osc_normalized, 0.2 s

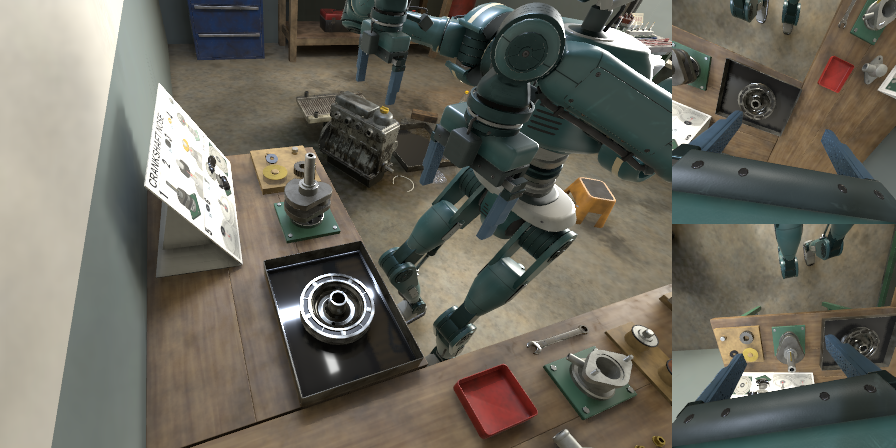R 359 -209 368, 0 0 -100, 0 100 0, 110. L 487 181 390, 0 0 -100, 0 100 0, 110. Base. Camera 846 412 699, -41 -58 -70, -87 48 11

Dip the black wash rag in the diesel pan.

[0.000, 0.000, 0.000, 0.000, 0.000, 0.000, -1.00, 0.000, 0.000, 0.000, 0.000, 0.000, 0.000, -1.00, 0.214, -0.199, -0.072]
